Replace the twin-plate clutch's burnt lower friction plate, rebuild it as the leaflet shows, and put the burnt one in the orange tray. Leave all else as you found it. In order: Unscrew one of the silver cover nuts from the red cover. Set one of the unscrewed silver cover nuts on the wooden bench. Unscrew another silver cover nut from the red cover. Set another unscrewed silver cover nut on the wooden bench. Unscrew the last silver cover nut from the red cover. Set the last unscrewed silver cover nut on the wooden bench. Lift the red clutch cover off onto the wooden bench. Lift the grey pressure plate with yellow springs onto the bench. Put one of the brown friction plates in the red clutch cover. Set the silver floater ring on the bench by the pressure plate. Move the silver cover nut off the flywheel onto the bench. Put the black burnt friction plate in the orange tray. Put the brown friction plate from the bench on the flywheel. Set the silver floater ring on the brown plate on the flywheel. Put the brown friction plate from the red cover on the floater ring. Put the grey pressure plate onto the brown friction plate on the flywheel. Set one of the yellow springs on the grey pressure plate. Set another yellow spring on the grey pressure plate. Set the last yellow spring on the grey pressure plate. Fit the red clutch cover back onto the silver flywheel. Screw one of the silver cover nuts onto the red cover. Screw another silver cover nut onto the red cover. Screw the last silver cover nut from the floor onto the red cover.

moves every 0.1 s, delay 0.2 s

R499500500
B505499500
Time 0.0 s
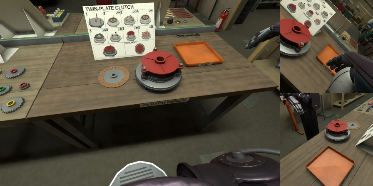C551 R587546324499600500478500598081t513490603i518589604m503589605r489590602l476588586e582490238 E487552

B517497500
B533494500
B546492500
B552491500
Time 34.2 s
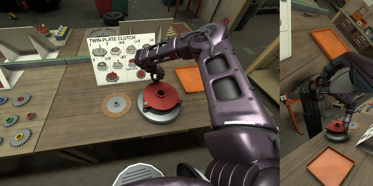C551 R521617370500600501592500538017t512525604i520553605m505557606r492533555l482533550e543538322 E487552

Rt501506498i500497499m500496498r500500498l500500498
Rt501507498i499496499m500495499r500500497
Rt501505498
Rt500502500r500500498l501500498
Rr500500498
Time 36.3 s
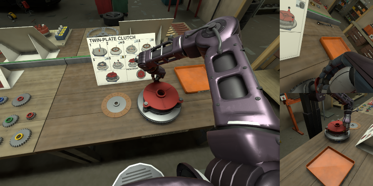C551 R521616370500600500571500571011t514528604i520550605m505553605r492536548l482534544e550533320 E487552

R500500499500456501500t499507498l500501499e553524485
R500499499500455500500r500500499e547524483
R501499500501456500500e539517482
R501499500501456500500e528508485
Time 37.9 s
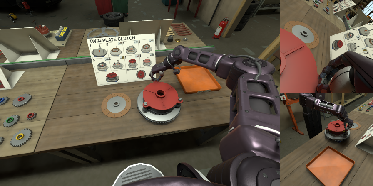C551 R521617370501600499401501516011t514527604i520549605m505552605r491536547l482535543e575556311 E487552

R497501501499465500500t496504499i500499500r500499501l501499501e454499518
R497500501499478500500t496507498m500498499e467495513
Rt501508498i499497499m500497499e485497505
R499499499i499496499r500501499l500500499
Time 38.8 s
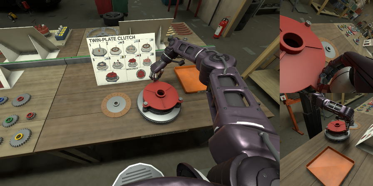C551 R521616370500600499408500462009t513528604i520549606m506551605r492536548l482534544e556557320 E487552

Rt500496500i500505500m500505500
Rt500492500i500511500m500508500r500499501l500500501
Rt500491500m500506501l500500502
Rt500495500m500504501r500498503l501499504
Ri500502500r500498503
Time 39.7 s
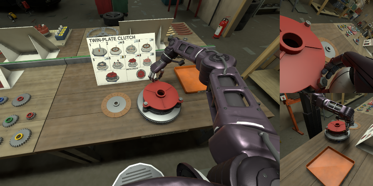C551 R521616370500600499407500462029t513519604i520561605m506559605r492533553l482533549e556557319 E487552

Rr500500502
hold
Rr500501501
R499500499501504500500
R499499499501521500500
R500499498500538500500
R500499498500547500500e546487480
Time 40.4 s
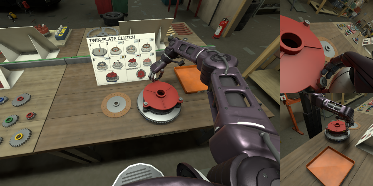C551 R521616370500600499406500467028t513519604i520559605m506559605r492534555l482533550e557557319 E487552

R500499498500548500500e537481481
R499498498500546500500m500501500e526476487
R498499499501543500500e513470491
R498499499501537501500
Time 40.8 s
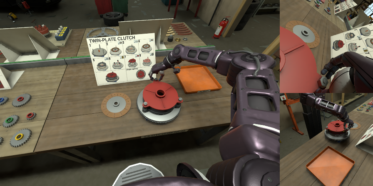C551 R521617370501600499405501530028t513519604i520560605m506559605r492534555l482533550e573553312 E487552

R499499498501530501500
R499499498500526501500e491474502
R499499498499526501500e495488501
R499500498499530500500e505508498
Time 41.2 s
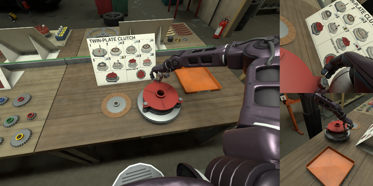C551 R521617370500600499433500575029t513519604i520560605m506560605r492534555l482533550e574537311 E487552

R499499499500537500500e508523498
R501498501501542500500e503524501
R501498501501546500500e490516508
R499498500501549500500e479507513
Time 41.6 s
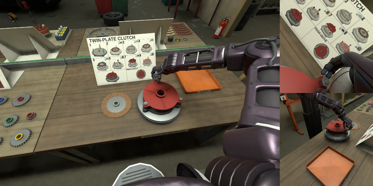C551 R521616369499600498469501595029t513519604i520560605m506560605r492534555l482533550e575540310 E487552

R498499500501549499500e470501516
R499500499500549499500e463497517
R499499499500549499500e456489517
R499500499500549499500e450483515
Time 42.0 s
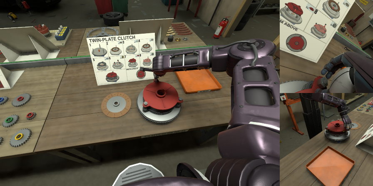C551 R521616370499600500535500594029t513519604i520560605m506560605r492534555l482533550e569544315 E487552

R499499499500549499500e447483512
R499498499500539500500e459489507
R499498499500521500500e478495503
hold
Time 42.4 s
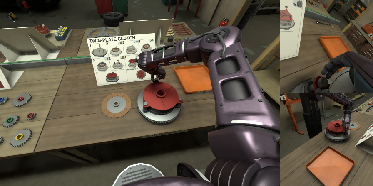C551 R521617370499600501586500550029t513519604i520560605m506560605r492534555l482533550e550539321 E487552

R500499498
hold
Rt500504500i500495500m500495500
hold
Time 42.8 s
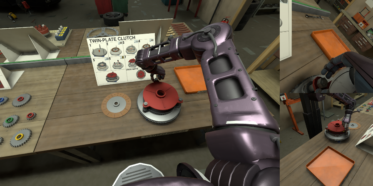C551 R521616370499600501591500541029t513519604i520560605m506560605r492534555l482533550e544538322 E487552

Rt500504500i500495500m500495500
Rt500504500i500495500m500494500
hold
Rt500503500
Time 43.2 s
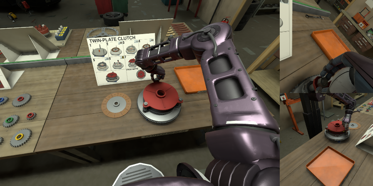C551 R521616370499600501591500541018t513524604i520554605m506554606r492534555l482533550e544538322 E487552

Rt500501500i499499500
Rt500505499i499497499m499497498r500500499l500500499
Rt500507498i499496499m499495498r500500497l500500498
hold
Rt500508498i499495499m500495498l501500498
Rm500495498r500500498l501500498
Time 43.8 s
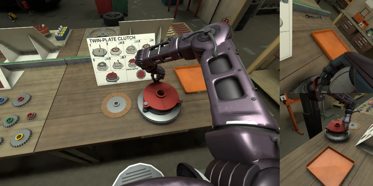C551 R521616370499600501591500541012t513526604i520550605m505551605r492534553l482533548e544538322 E487552

Rr500500498
Rr500500498l500500498
R500499498500491500500t500507498r500500498l500500498e503494499
R500499499500474500500e514488496
R500499498500462500500t500506498i500497499m500496499r500501498l500500498e524487493
R500499498500457500500t499506498l500501499e536498491
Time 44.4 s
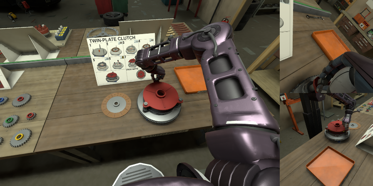C551 R521616370499600501587500549012t513526604i519550605m505551605r492534550l483533545e547536321 E487552

R500499498500457500500m500497499e546512489
R500499499500457500500r500501499e551522486
R500499499500457500500e547524484
R500499499500457500500e539516483
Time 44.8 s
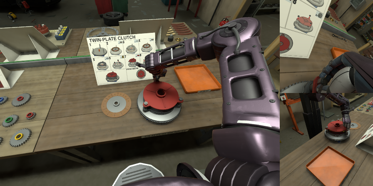C551 R521616370499600500544501590012t514526604i520550605m505551605r492535548l482534544e563538316 E487552

R500499499500456500500e533512483
R500499499500456501500t498507498i499496498m500496498l500501499
R501499499500458501500
R501499499500462501500i499496499e511502493
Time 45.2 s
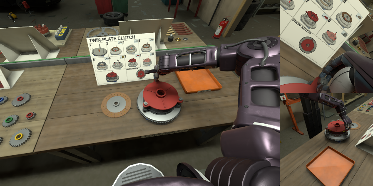C551 R521616370500600499484501599012t514526604i520550605m505551605r492536548l482534544e576543310 E487552

R500499499501465500500m500495498r499501499e506504496
R500499499501467500500e502506499
R500499500500468500500e501512500
R500499500500467500500e499520502
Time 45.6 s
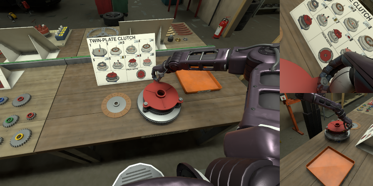C551 R521616369500600499440501580011t513527604i520550605m506551605r492536548l482535543e579544309 E487552

R500499500500462501500
R500498500500458501500
R500498500499457501500
R500499500500457501500e467513517
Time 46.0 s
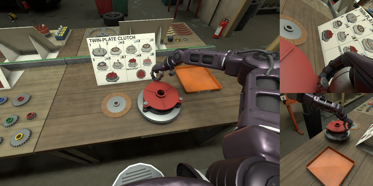C551 R521615370501600499410501543012t513527604i520550605m506551605r491536547l482535543e578550310 E487552

R499499500500456501500e457509520
R499498499500462500500
R499498499500479500500
hold
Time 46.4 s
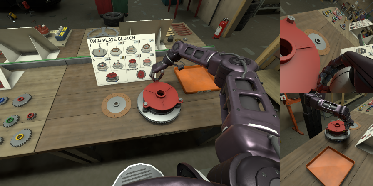C551 R521616370500600500401500483012t513527604i520550606m506551605r491536547l482535543e565557316 E487552

hold
Rt498506499m499496499
Rt499502499i500498499m500498499
Rt500499500i500501500m500501500
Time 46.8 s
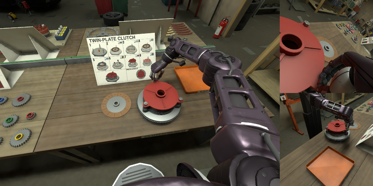C551 R521616370500600500406500465012t513526604i520550606m505551606r491536547l482535543e559558318 E487552

Rt500497500i500503500m500503500
Rt500496500i500505500m500505500
R499499499t500492500i500510500m500508500r500498502l500499501
Rt500495500i500508500r500499502l501498503
Ri500504500r500498505l500498504
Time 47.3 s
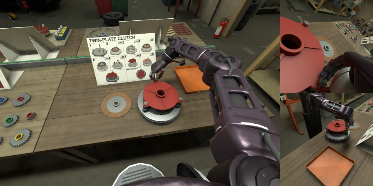C551 R521615370500600500406500466020t513523604i520554605m506555606r491536547l482535543e559558318 E487552

Rr500500504
Rr500500502
Rr500500502l500500501
Rl500500501
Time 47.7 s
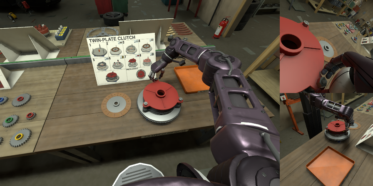C551 R521615370500600500406500466029t513519604i520560606m506561606r491534552l482533547e559558318 E487552

Rl500500501
Rr500500502l500500501
R499499499500507500500l501500501
R500499499500524500500l501500502
R500499499500540500500
R500499498500547500500l500500501e542486480
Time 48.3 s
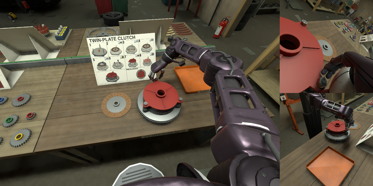C551 R521616370501600499402501479029t513518604i520560606m506561606r491534555l482533549e564557316 E487552

R499499498500547500500e532480483
R499499498500544500500
R498499499501541501500
R498499498501537501500
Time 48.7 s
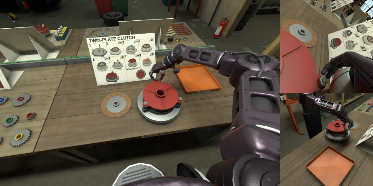C551 R521616370501600499410502543029t513518604i520560606m506561606r491534555l482533550e577551310 E487552

R499499498500533501500
R499499497499531500500e500491499
R498500498500536500500e502507499
R499499500501543500500
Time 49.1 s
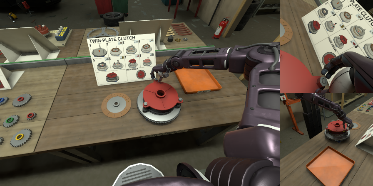C551 R521616369500600498439501579029t513518604i520560606m506561606r491534555l482533550e578542309 E487552

R500498501501547500500
R499499500501548500500
R498499500501548500500e475501515
R498499500500548500500e466495518
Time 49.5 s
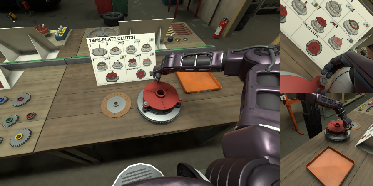C551 R521616369499600499489501599029t513518604i520560606m506561606r491534555l482533550e577545310 E487552

R499500499500549499500e458486519
R500501498499549499500e451481518
R500499499499549499500e448479515
R500499499500549499500e447483511
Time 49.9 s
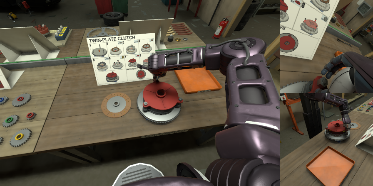C551 R521616369498600500554501584029t513518604i520560606m506561606r491534555l482533550e564545317 E487552

R499498499500535499500e461489506
R499498499500517499500
hold
hold
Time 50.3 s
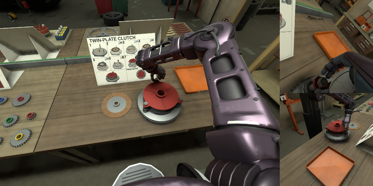C551 R522616370499600501590500543029t513518604i520560606m506561606r491534555l482533550e546537321 E487552

hold
Rt499507501i500494500m500494500
Rt499509501
Rt500504500i500494500m500494500
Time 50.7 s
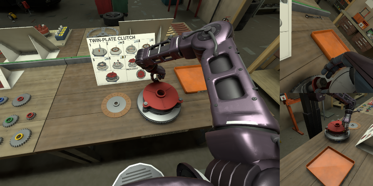C551 R521616370499600501591500541029t513519604i520560606m506560606r491534555l482533550e544537322 E487552

Rt500502499i500499499m500498499
Rt501505498i499498499m500498499l500500499
Rt501510497i499497499m500497498r500500497l500500498
Rl501500498
Rl501500498
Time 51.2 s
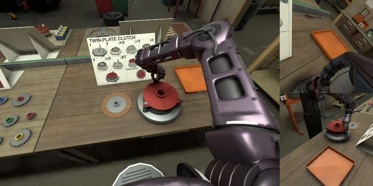C551 R521616370499600501591500541016t513525604i520553605m506553605r491534555l482533550e544537322 E487552

Ri500498499r500500498l501500498
Rr500500498l500500498
Rr500500498l500500498
Ri500498500r500500498l500500498
Rr500501498
Rr500501498l500501498
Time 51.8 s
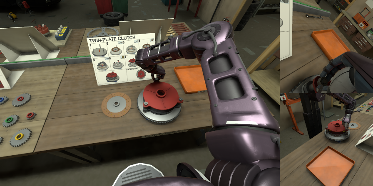C551 R521616370499600501591500541013t513526604i520552605m506552604r491534550l482533545e545537322 E487552

R500498499500488500500r500501498
R500498499500471500500
R501498499500460500500m500498500l500501499
R501499499500456500500t500508498r500501499e538499491
R500499499500456500500t499508498e546512488
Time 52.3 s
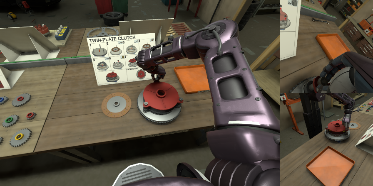C551 R521616369499600500578500563013t514526604i520552605m506552604r492535548l482534543e551535320 E487552

R500499500500456501500i499497499e550522485
R501498500501456501500e545518483
R500498500501456501500e537514483
R499498499501457500500t499509498e529509484
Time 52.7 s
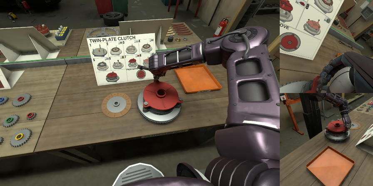C551 R521616370499600499527501596013t514526604i520552605m506551604r492536547l482535543e569541315 E487552

R499498499500456500500i500496499e523505486
R499499499500458500500e516504490
R498499499500461501500t500507498i500495499m500498499e509501494
R499499499500464501500
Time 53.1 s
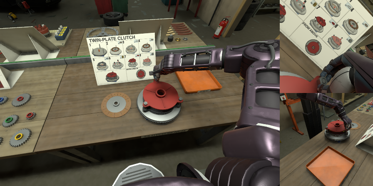C551 R521615369500600499467501595012t513528604i520553605m506552604r492536547l482535543e578543309 E487552

R499499500501467501500
R499499500501468500500
R499498500501466500500
R499498499500460500500e491521506
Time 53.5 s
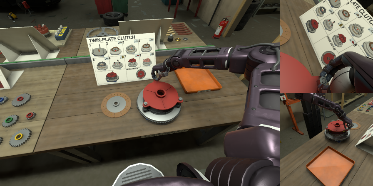C551 R521615370500600499430501572012t512528604i520552605m506551604r492536547l482535543e579544309 E487552

R499498499500457501500t501508498i499494499m499497500e483519510
R498498498500456501500e474516515
R498498498500457500500e466513517
R498499498501457500500e458510519
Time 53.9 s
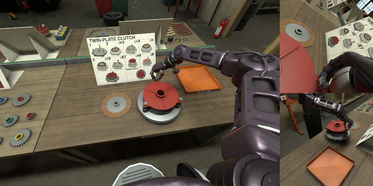C551 R521615370500600499402500519011t513528604i520552606m505551605r492536547l482535543e572554312 E487552

R499499498501466500500t501506498i499495498m501499499
R499498498500481500500t501504499i499496499m501500500r500500501l500500501
Rt501504499i499497499m500501500r500499502l500499502
Rr500499503l500499503
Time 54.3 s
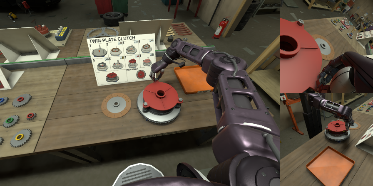C551 R521616370499600499406499467012t513527604i520552606m505550605r492536547l482535543e559558318 E487552

hold
R499499498t500503499i500498499
Rt500501500i500499500r500500499l500500499
Rt500499500i500501500m500501500
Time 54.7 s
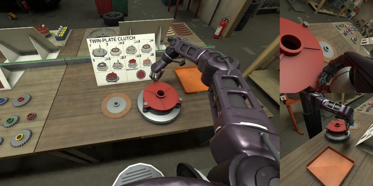C551 R521616370500600499406499465013t513527604i520552606m505551605r492535550l482534546e558558318 E487552

Rt500497500i500503500m500503500
Rt501495500i500506500m500506500
Rt501493500i500508500m500507500r500500502l500500501
Rt500495500r500499504l501499502
Ri500503500l501498503
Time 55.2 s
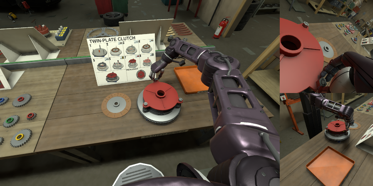C551 R521616370500600499406500465021t513522605i520556606m505556605r492535549l482534545e558558319 E487552

Rr500499504
Rr500500502l500500501
Ri500499500r500500502l500500501
Rm500501501
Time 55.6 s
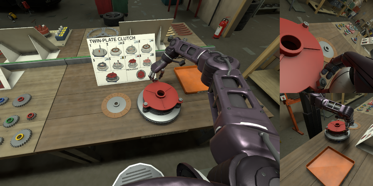C551 R521616370500600499406500465029t513518605i520561606m505559605r492534553l482532547e558558319 E487552

Rl500500501
Rm500501500
Rl500501501
Rl500501501
R500499499500510499500
R500500499500528499500
R500500499501542500500
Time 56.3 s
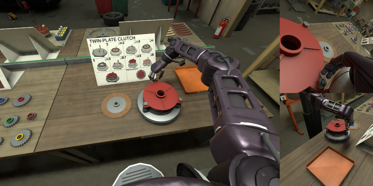C551 R521616370501600499405500470030t513518605i520560606m505561605r492534555l482533550e560558318 E487552

R500499498501548500500e543486479
R499499498501547500500e532480483
R498499499501544501500
R498499499501540501500
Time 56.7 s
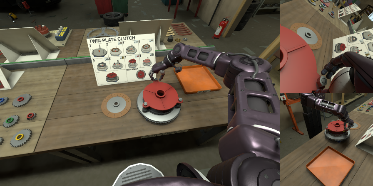C551 R521616370501600499403502523030t513518605i520560606m505561605r492534555l482533550e573555312 E487552

R498499499500536501500e502472497
R499499498500533501500e498478500
R499499498500532501500e501495499
R499499498500537500500e503508499
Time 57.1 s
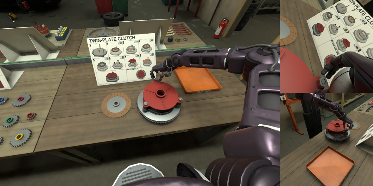C551 R521615370500600499433501574030t513518605i520560606m505561605r492534555l482533550e578542309 E487552

R499500499500543500500e497511503
R499498501501547500500e488506508
R499499501501548500500
R499499501501549500500e473504516
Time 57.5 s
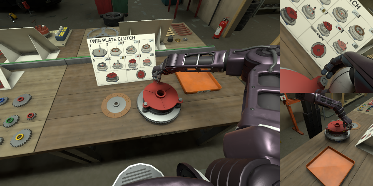C551 R521616369499600499484501599030t513518605i520560606m505561605r492534555l482533550e576545310 E487552

R499500500500549499500e466498518
R499501498500549499500e457490519
R498501497499549499500e452483517
R499499499500549499500e449481514
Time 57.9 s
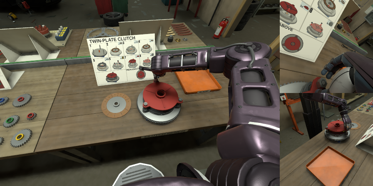C551 R521617370498600500550501587030t513518605i520560606m505561605r492534555l482533550e563545317 E487552

R500498500500546499500e449482510
R500498499500531499500e464488505
hold
R500498498500503500500
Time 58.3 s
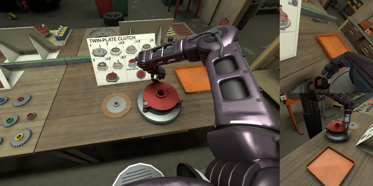C551 R521616370499600501589500547030t513518605i520560606m505561605r492534555l482533550e549539321 E487552

hold
hold
Rt500506500i500494500m500495500
hold
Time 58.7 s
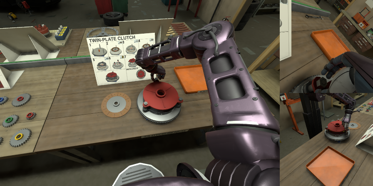C551 R521615370499600501591500541030t513518605i520560606m505561605r492534555l482533550e545537322 E487552

Ri500493500m500495500
Rt500505500m500495500
Rt500501500m500499500
Rt500505498i500496498m500498499r500500499
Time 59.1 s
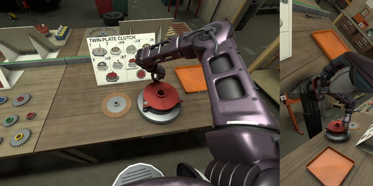C551 R521615370499600501591500541018t513524605i520553606m505555605r492534555l482533550e545537322 E487552

Rt501509497i499494498m500497498r500500497l500500498
Rl501500498
hold
Rm500499500r500500498l501501498
Rr500500498l500500498
